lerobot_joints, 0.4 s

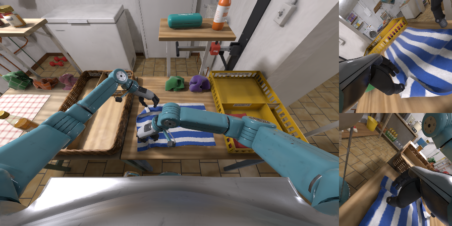R joints 52 13 -80 103 52 -62 -8, 313 96 54, 0 -2 -100, 0 100 -2, 34, tips 15 23 124, 21 71 125, 4 71 125. L joints 51 23 -45 67 81 -74 -68, 519 112 53, 1 -7 -100, 0 100 -7, 34, tips 15 -23 124, 21 -72 125, 4 -72 125. Torso joints 339. Base. Head 0 57. Camera 127 0 581, 54 0 -84, 0 -100 0
{"right_j1.pos": 51.7, "right_j2.pos": 12.7, "right_j3.pos": -79.6, "right_j4.pos": 103.1, "right_j5.pos": 52.5, "right_j6.pos": -62.1, "right_j7.pos": -7.7, "right_grip.pos": 35, "right_thumb_x.pos": 14.6, "right_thumb_y.pos": 22.6, "right_thumb_z.pos": 124.1, "right_index_x.pos": 21.1, "right_index_y.pos": 71.3, "right_index_z.pos": 125.1, "right_middle_x.pos": 4.0, "right_middle_y.pos": 71.3, "right_middle_z.pos": 125.4, "left_j1.pos": 51.2, "left_j2.pos": 22.9, "left_j3.pos": -45.3, "left_j4.pos": 67.4, "left_j5.pos": 81.4, "left_j6.pos": -73.8, "left_j7.pos": -67.6, "left_grip.pos": 35, "left_thumb_x.pos": 15.0, "left_thumb_y.pos": -22.7, "left_thumb_z.pos": 124.1, "left_index_x.pos": 21.5, "left_index_y.pos": -71.6, "left_index_z.pos": 125.2, "left_middle_x.pos": 4.2, "left_middle_y.pos": -71.7, "left_middle_z.pos": 125.1, "t1.pos": 338.6, "forward.pos": 0.0, "left.pos": 0.0, "turn_left.pos": 0.0, "pan.pos": 0.0, "tilt.pos": 57.3}

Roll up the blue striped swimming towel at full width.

{"right_j1.pos": 53.4, "right_j2.pos": 7.1, "right_j3.pos": -81.2, "right_j4.pos": 100.0, "right_j5.pos": 50.5, "right_j6.pos": -67.3, "right_j7.pos": -4.2, "right_grip.pos": 37, "right_thumb_x.pos": 14.7, "right_thumb_y.pos": 21.6, "right_thumb_z.pos": 124.2, "right_index_x.pos": 21.1, "right_index_y.pos": 71.4, "right_index_z.pos": 125.1, "right_middle_x.pos": 4.0, "right_middle_y.pos": 72.5, "right_middle_z.pos": 125.4, "left_j1.pos": 50.4, "left_j2.pos": 24.5, "left_j3.pos": -42.0, "left_j4.pos": 64.1, "left_j5.pos": 86.1, "left_j6.pos": -74.8, "left_j7.pos": -74.1, "left_grip.pos": 37, "left_thumb_x.pos": 15.0, "left_thumb_y.pos": -21.4, "left_thumb_z.pos": 124.1, "left_index_x.pos": 21.4, "left_index_y.pos": -72.6, "left_index_z.pos": 125.2, "left_middle_x.pos": 4.3, "left_middle_y.pos": -72.7, "left_middle_z.pos": 125.1, "t1.pos": 338.7, "forward.pos": 0.0, "left.pos": -0.2, "turn_left.pos": 0.0, "pan.pos": 0.1, "tilt.pos": 57.3}
